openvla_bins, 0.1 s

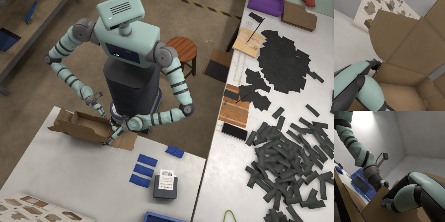R -367 37 1253, 47 84 26, 41 5 -91, 0, tips 12 36 104, 14 42 105, 4 39 104. L -359 115 1205, -94 -21 27, 27 -94 21, 81, tips 14 31 89, 18 -110 90, 3 -111 91. Base. Camera 1992, 10 -41 -91

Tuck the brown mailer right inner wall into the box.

128 128 128 128 128 128 0 128 128 128 128 128 128 128 128 128 128 128 129 128 128 128 254 128 128 128 127 128 128 128 128 128 128 128 128
